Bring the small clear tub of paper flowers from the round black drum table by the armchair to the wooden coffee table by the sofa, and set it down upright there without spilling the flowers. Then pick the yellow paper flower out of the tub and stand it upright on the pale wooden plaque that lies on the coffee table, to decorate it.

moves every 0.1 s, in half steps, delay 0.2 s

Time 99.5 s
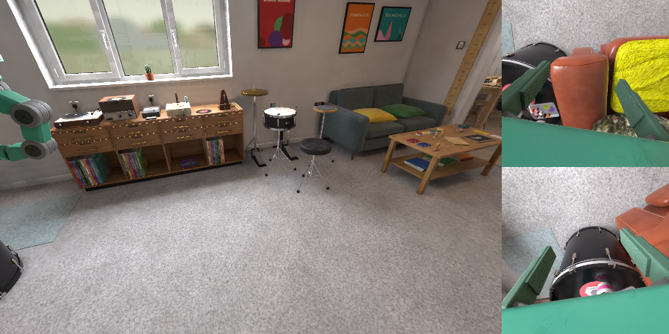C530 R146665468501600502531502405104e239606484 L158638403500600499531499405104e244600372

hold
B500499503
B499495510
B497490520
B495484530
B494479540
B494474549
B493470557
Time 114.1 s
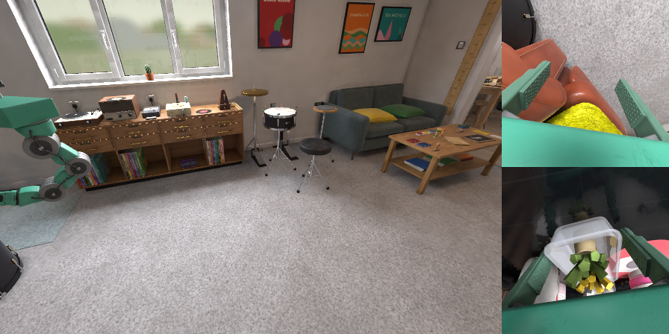C530 R000715458520594472579501561104e069630490 L174693410501600500596499473104e247656465

R500500500500502500483
R500500500
hold
hold
hold
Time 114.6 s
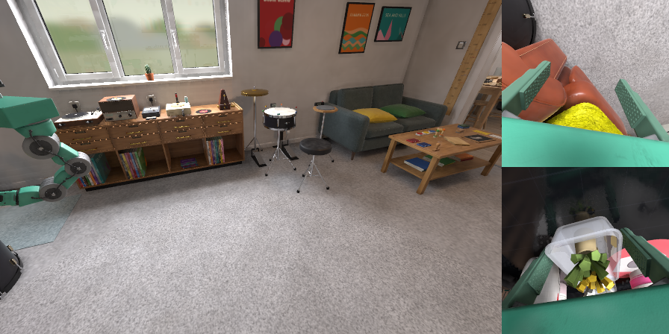C530 R000715458520594472579501561096e070630490 L174693410501600500596499473104e247656465

hold
hold
hold
R500500500500500500492
hold
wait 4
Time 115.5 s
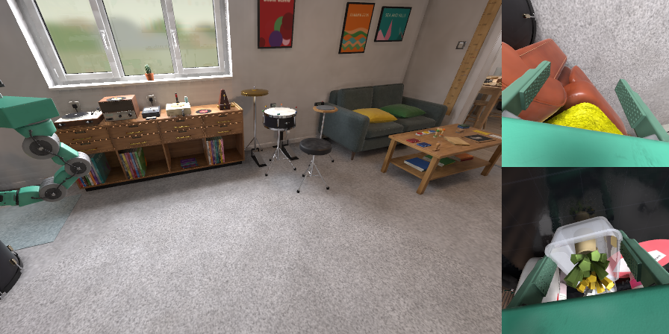C530 R000714458520594472579501561085e070630490 L174693410501600500596499473104e247656465

hold
R500500500500500500493
R500500500500500500504
hold
hold
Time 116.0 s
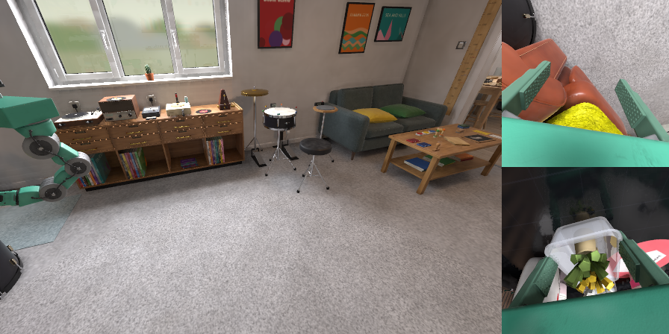C530 R000715458520594472579501561084e070630490 L174693410501600500596499473104e247656465

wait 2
R499496501
R499490504
R499482504
R499476504
R497470506
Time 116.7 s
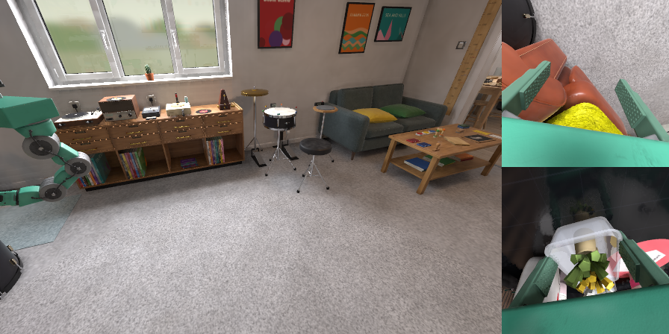C530 R000713458520594472579501561084e070631491 L174693410501600500596499473104e247656465

R496468504
R496468504
R496470504
R497476503
R500484503
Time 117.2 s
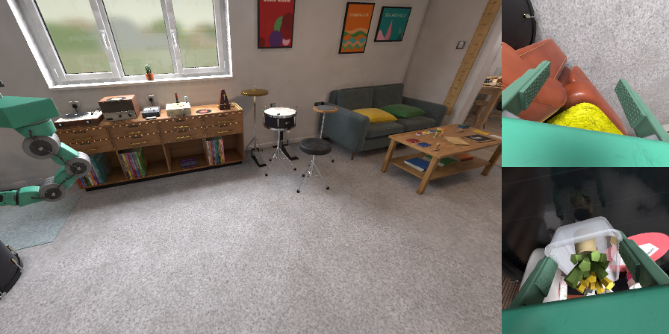C530 R000706459519594472579502561084e071630491 L174693410501600500596499473104e247656465

hold
hold
R500500500
hold
hold
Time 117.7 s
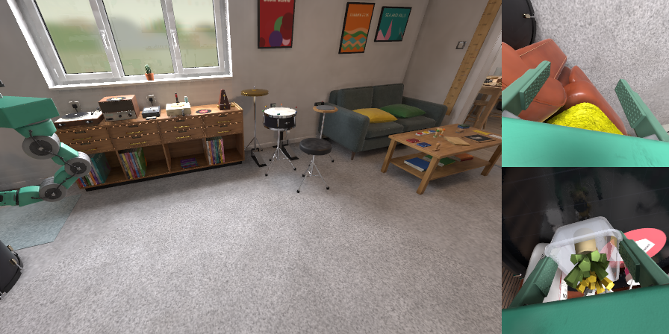C530 R000703460520594472579501561084e071630492 L174693410501600500596499473104e247656465

R501498501
R501496501
R501490504
R500484508
R501478513
R504476513
R504472513
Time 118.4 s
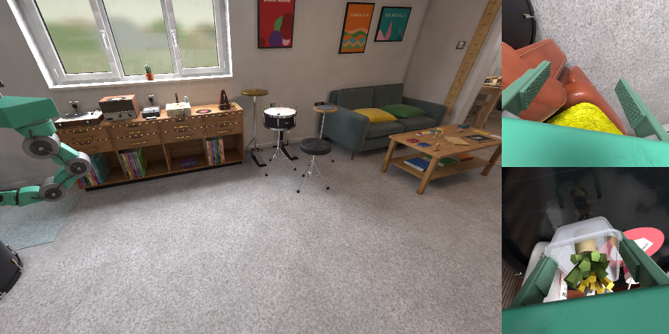C530 R000701461519594472579502561084e072630492 L174693410501600500596499473104e247656465

R506468514
R504462518
R507460521500504500500
R508458525500510500500
R513460527499514499500
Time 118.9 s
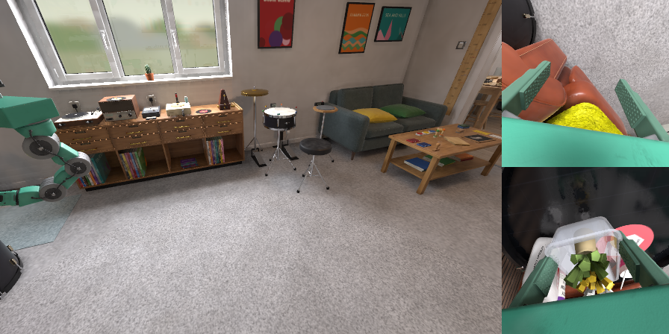C530 R000693464519594472579502561084e074630494 L174693410501600500596499473104e247656465

R517460528500518497500
R518460530500522497500
R521460533500528500500
R527462535500532500500
R531464537499536499500
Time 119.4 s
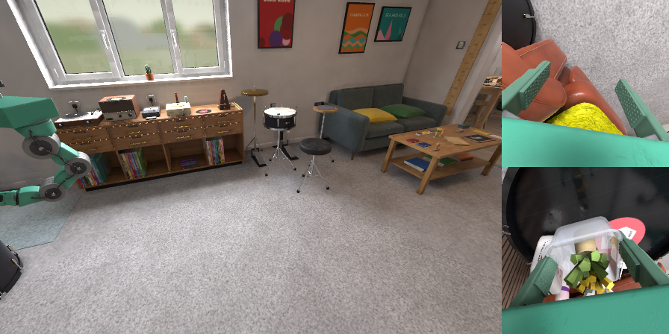C530 R000683471515594469588502548084e081632498 L174693410501600500596499473104e247656465

R531466537500538497500
R531468537500538497500
R534470537501538499500
R538474535499540499500
R541478533499540499500
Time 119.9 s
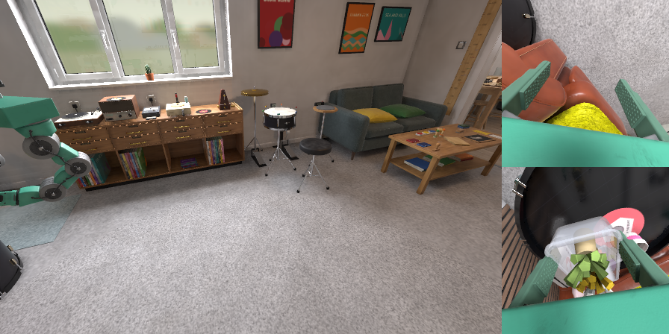C530 R003675481505594466598502519084e094635503 L174693410501600500596499473104e246656465

R542484528499538499500
R544488527500538500500
R544490524500540500500e562530503
R544492521499540499500
R542494520500540497500e551536500
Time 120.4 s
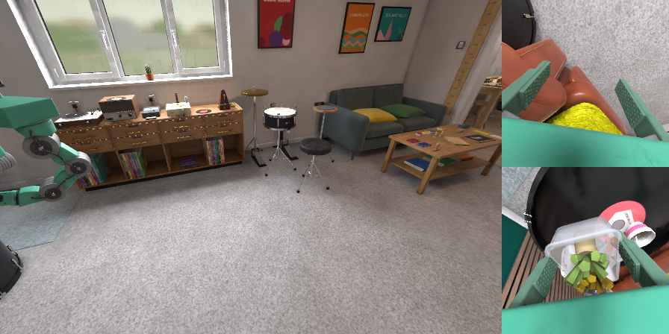C530 R014670489493594466599502485084e110639505 L173693410501600500596499473104e246656465

R538492518500538497500 Le501492501
R534496514500540500500e545536497
R531494514500538500500 Le501490501
R530504513499540499500e540534497
R525494511499538499500
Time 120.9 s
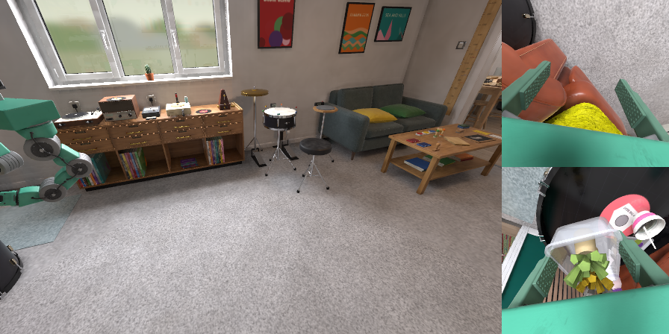C530 R023668493482594471588502453084e122647505 L173693410501600500596499473104e246657465

R521502510499540499500
R514496508500538500500
R510500507500540500500
R506500506500538500500
R501500504500538500500
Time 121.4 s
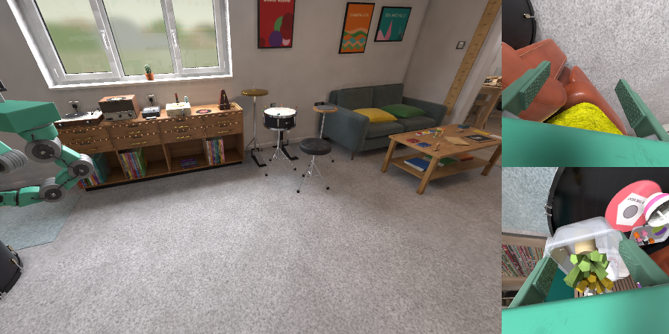C530 R029668496474594477567501426084e131650504 L174693410501600500596499473104e246657464

R499500504500538500500
R497500506500540500500
R499500504500540500500
R499500504500538500500
R499498504500536500500
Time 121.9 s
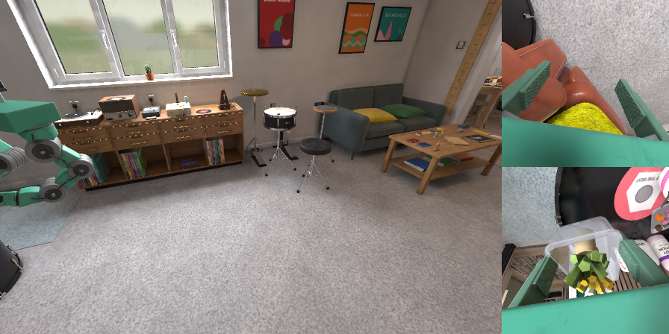C530 R030668497468594487539501408084e135651503 L174693410501600500596499473104e246657464

R499500504500532500500
R499500504500528500500
R500500503500524500500
R501498501500520500500
R501500501500514500500
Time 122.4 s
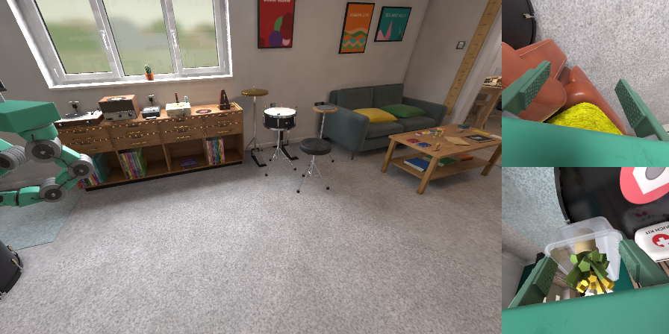C530 R030668498466594497510501401084e136650503 L174693410501600500596499473104e246657464

R499500501500510500500e497508500
Le501492501
Re497508500 L500500500
R500498500
hold
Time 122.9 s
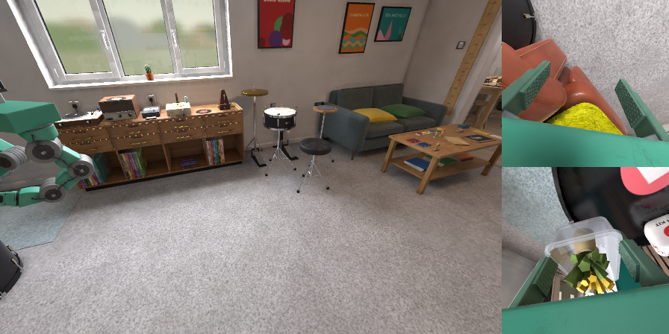C530 R030668498466594500502501400084e136651503 L174693410501600500596499473104e246656465

hold
hold
hold
B501502501
B501505503
B502508506
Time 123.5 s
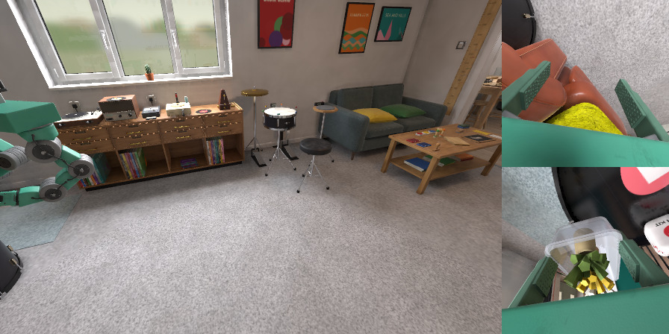C530 R030668498466594500503501400084e136652502 L174693410501600500596499473104e247656464

B503512508
B504516511
B505519513
B506523516
B507526518
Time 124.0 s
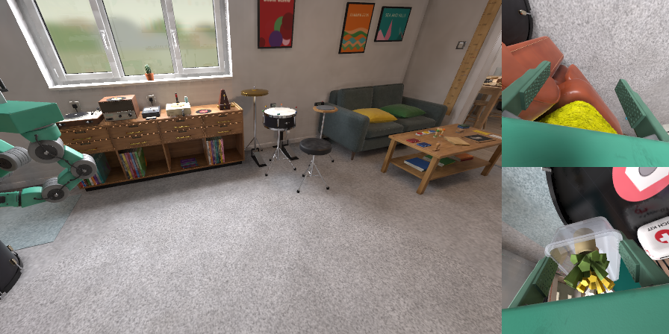C530 R035668489466594499506501400084e141652497 L182693406501600500597499477104e253656463

B507529521
B508532523
B508536525
B509539527
B510542529
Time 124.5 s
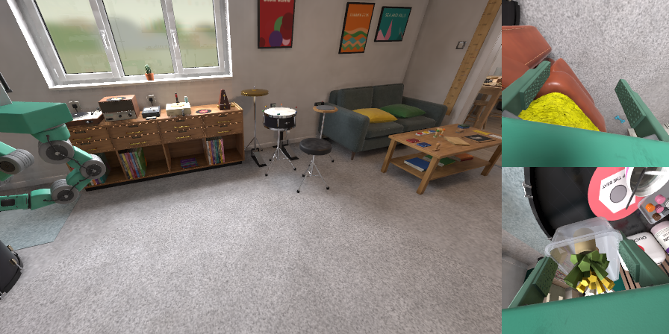C530 R048668471466594497513501401084e155652485 L200693398501600500599499483104e270656459

B511545531
B511548534
B512551536
B512553537
B513556539
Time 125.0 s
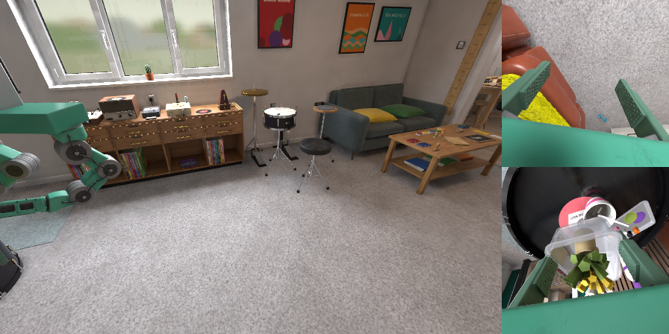C530 R075668441467594493525501403084e178652469 L236693387501600500600499496104e294656457

B513558541
B514560542
B514563543
B515565545
B515567547
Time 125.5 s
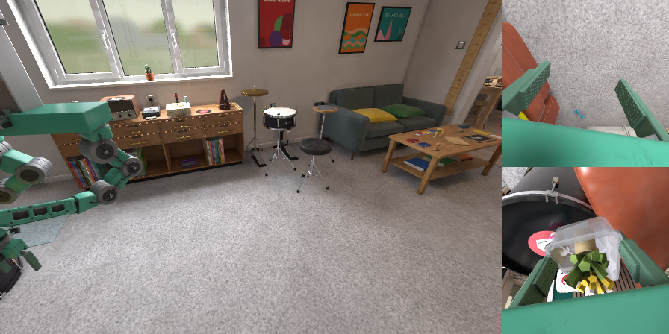C530 R112668409468594488539501408084e209652452 L278693380501600500599499511104e326656457

B515568548
B515570549
B516572550
B516574551
B516575552
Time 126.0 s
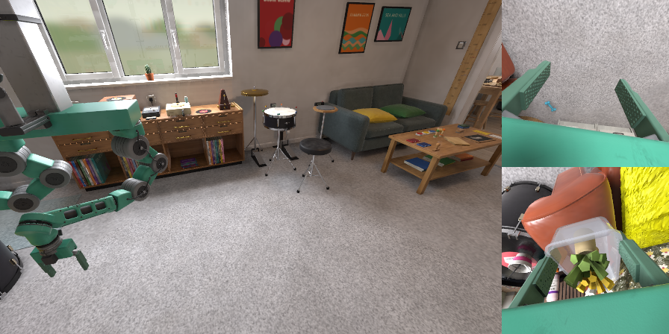C530 R155668382470594483553501415084e249652438 L324693379501600500597499526104e363656464

B516576552
B517575552
B517577554
B517577554
B517579555
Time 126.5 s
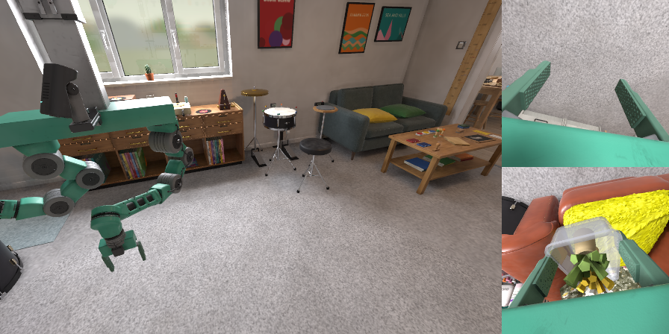C530 R213668359474594478568501427084e294652432 L379693388501600500590499544104e401656479

B516578554
B516578554
B517577554
B517578554
B517577554
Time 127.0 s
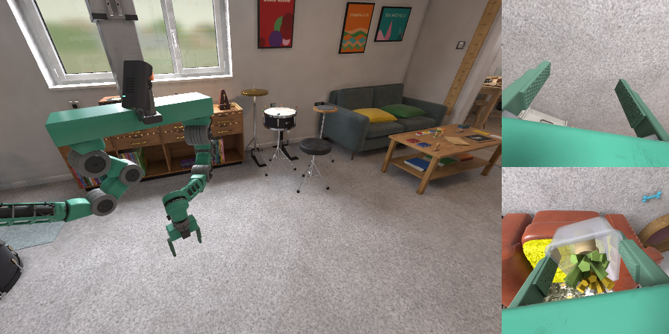C530 R282668346480594473582501443084e341652434 L438693411500600500578499562104e437656502

B516577554
B516575552
B516575552
B516573551
B516573551
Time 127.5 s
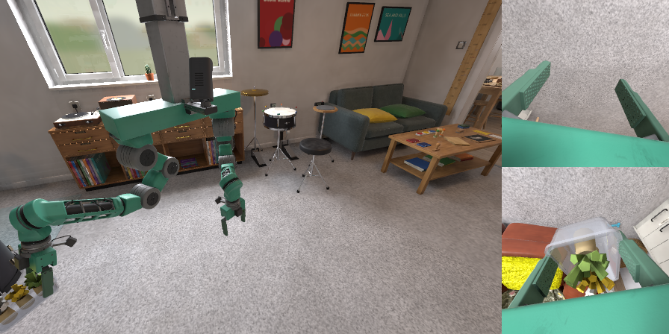C530 R339668348485594470591501458084e386652446 L482693438500600500566499575104e467656531

B516571549
B515569548
B515567547
B515565546
B514564544
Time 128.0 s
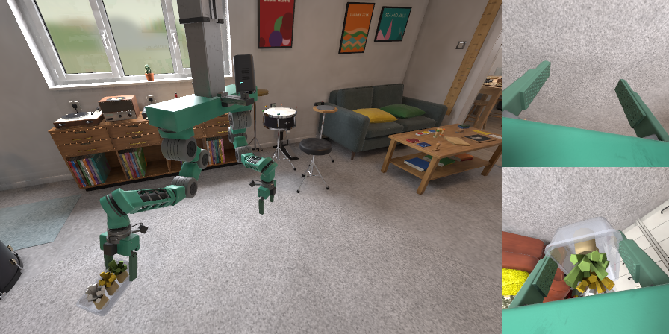C530 R397668359491594467597501475084e424652464 L521693474501600501552499586104e489656562

B514561542
B513559541
B513557540
B512554538
B512552536
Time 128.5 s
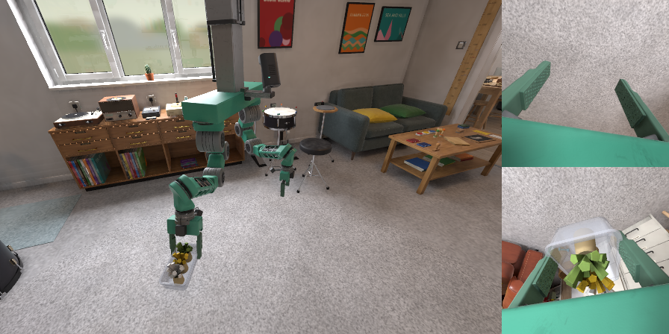C530 R444668377496594466600501491084e455652485 L549693510500600501538499593104e504656591

B512549535
B511546532
B510543530
B510540527
B509537526
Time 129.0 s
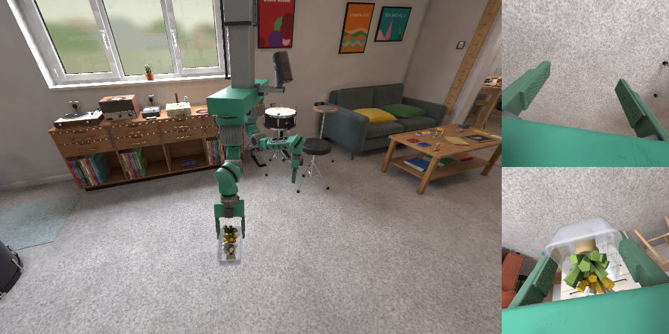C530 R480668397500594466600501504084e476652504 L567693542500600501526499597104e512656616

B508533523
B507530521
B507526519
B506523517
B505520514
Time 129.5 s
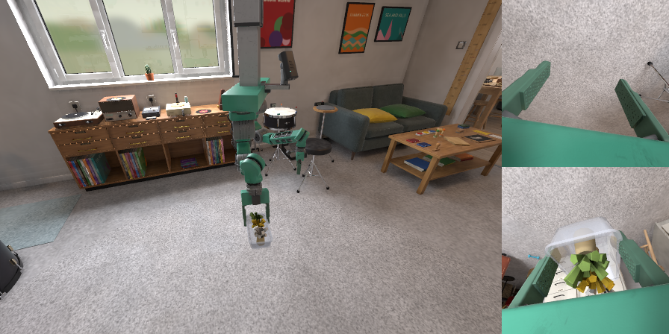C530 R503668413503594466599501512084e489652519 L577693565500600501517499599104e515656634

B504517511
B504513509
B503509507
B501506504
hold
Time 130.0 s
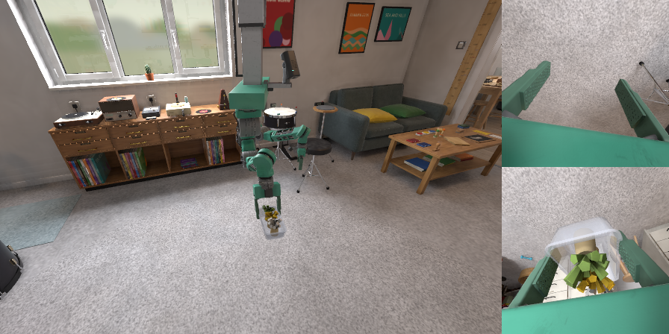C530 R514668423505594466599501517084e495652527 L581693578500600501513499599104e517656642

B502500502
B505498504
B508497506
B512495508
B515494511
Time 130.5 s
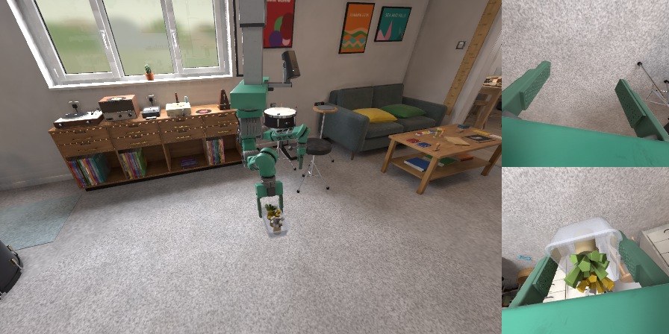C530 R518668423505594466598501518084e498652526 L583693579500600501511499599104e518656642

B519493513
B522491516
B525490518
B528489521
B532488523
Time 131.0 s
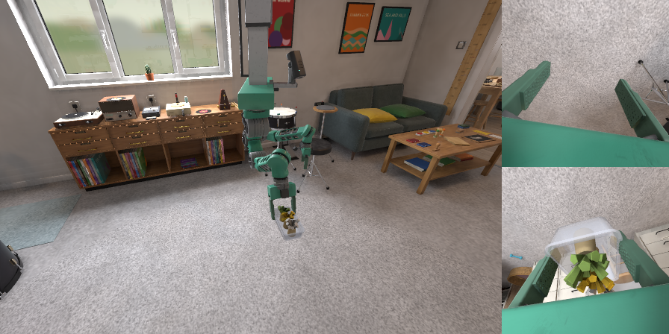C530 R537668419507594467597501523084e511652521 L594693578500600501506499600104e525656638

B535486525
B538485527
B541484530
B544483532
B547482533
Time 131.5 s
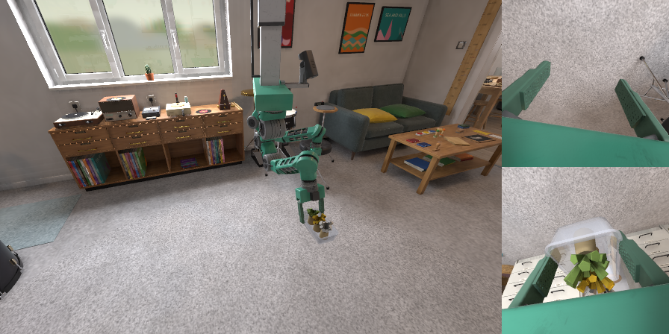C530 R567668414510594467595501531084e535652514 L610693577500600501498499600104e539656631

B549481535
B552481537
B554480539
B557479541
B559478543
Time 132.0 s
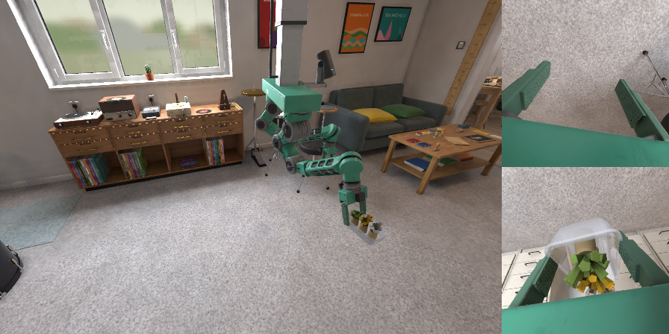C530 R613668412514594469590501543084e571652507 L636693579500600501485499599104e559656624

B561477544
B563476545
B565476546
B567476548
B568475549
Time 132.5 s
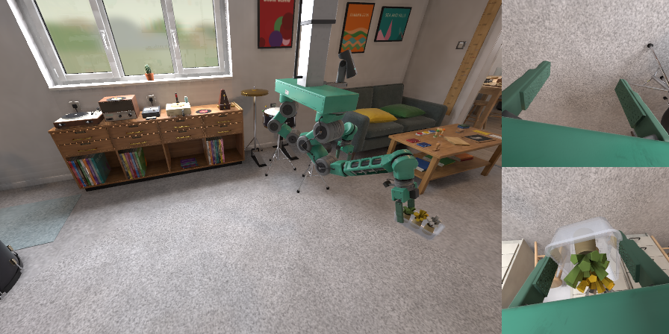C530 R671668418518594471582501557084e615652505 L667693587500600501470499595104e584656618

B570474550
B571474551
B572474552
B574473553
B574473553
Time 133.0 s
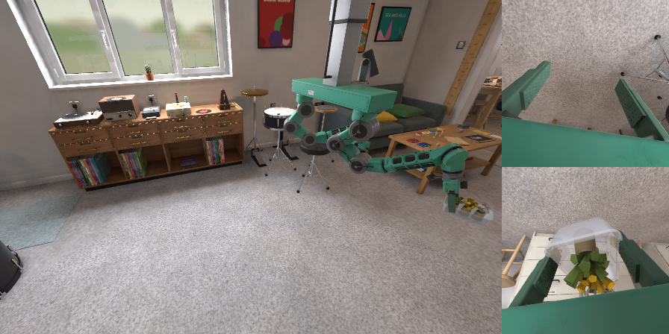C530 R741668438524594475570501572084e664652511 L704693603500600500451500587104e614656617

B574473552
B574473552
B575473553
B575473554
B575473554
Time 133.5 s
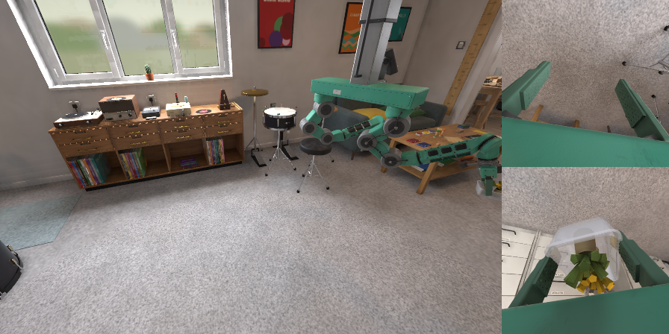C530 R805668471528594480554501584084e715652528 L736693625500600500436499576104e645656622

B575473554
B574473553
B573474552
B572474552
B573474552
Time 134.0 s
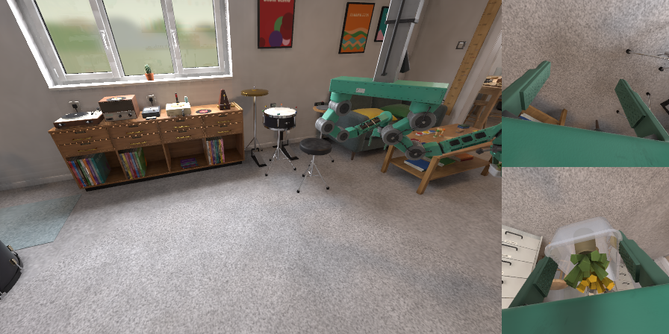C530 R856668511531594486539501592084e762652553 L761693651500600500423500564104e674656632

B571474550
B570474549
B567475549
B567476548
B565476546
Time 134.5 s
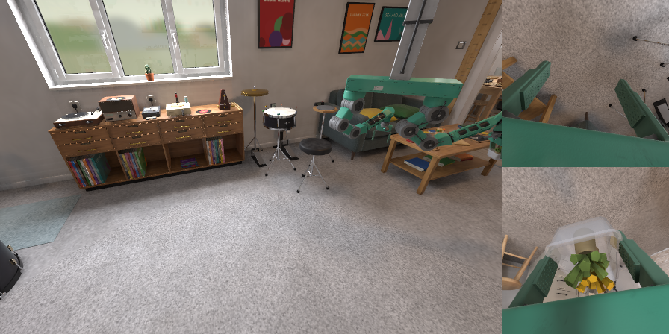C530 R901668562533594492521501598084e801652586 L782693682500600500413500549104e700656648

B564476546
B561477545
B559478542
B557479540
B555479540
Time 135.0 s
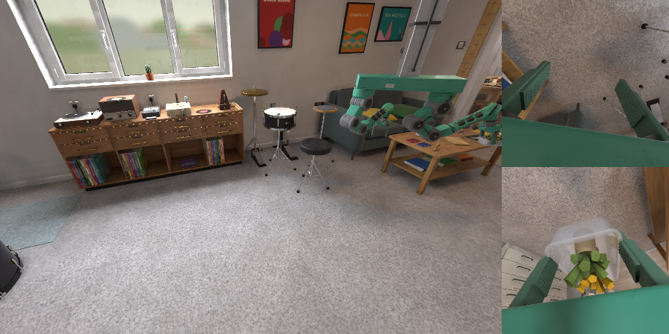C530 R933668614534594497505501600084e829652620 L796693713500600500406500534104e721656665

B552480538
B550481536
B547482534
B544483532
B542484530
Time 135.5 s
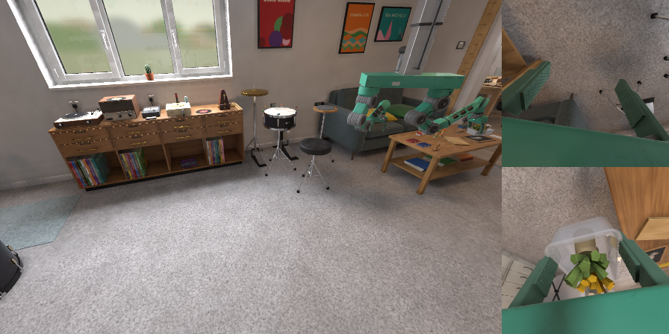C530 R953668661534594502491501600084e849652652 L803693739500600500402499520104e735656681

B538486527
B532492525
B525502523
B520508521
B517509519
